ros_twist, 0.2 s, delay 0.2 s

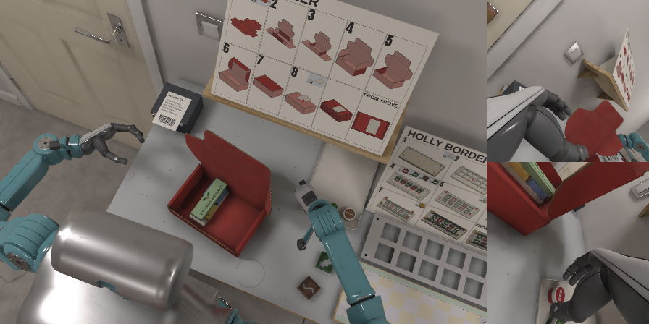R 495 -222 918, 26 -18 -95, 57 82 0, 45, tips 16 17 124, 22 77 126, 4 77 125. L 382 264 1041, -6 -100 -1, -100 6 0, 60, tips 15 -10 124, 21 -84 125, 4 -84 125. Base. Camera 9 -245 2281, 35 17 -92, 44 -90 0

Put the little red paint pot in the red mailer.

right_twist: {linear: {x: 0.002, y: -0.001, z: -0.003}, angular: {x: 0.00, y: 0.00, z: 0.00}}
right_gripper: {position: 0.045}
right_thumb: {thumb_x: 0.000, thumb_y: 0.000, thumb_z: 0.000}
right_index: {index_x: 0.000, index_y: 0.000, index_z: 0.000}
right_middle: {middle_x: 0.000, middle_y: 0.000, middle_z: 0.000}
left_twist: {linear: {x: 0.000, y: 0.000, z: 0.000}, angular: {x: 0.00, y: 0.00, z: 0.00}}
left_gripper: {position: 0.060}
left_thumb: {thumb_x: 0.000, thumb_y: 0.000, thumb_z: 0.000}
left_index: {index_x: 0.000, index_y: 0.000, index_z: 0.000}
left_middle: {middle_x: 0.000, middle_y: 0.000, middle_z: 0.000}
cmd_vel: {linear: {x: 0.000, y: 0.000}, angular: {z: 0.00}}
